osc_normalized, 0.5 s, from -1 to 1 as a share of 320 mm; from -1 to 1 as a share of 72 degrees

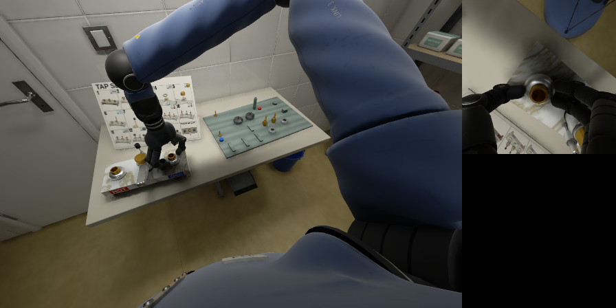R 591 96 74, 0 -2 -100, -60 80 -1, 46, tips 0 -36 160, 15 33 161, -15 33 160. Base. Camera 130 -24 591, 62 -18 -77, -28 -96 0

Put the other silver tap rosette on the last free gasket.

[0.001, -0.001, 0.004, 0.000, 0.000, 0.000, 0.32, 0.000, -0.023, 0.015, 0.000, 0.026, 0.010, 0.000, 0.021, 0.005, 0.000, 0.000, 0.000]
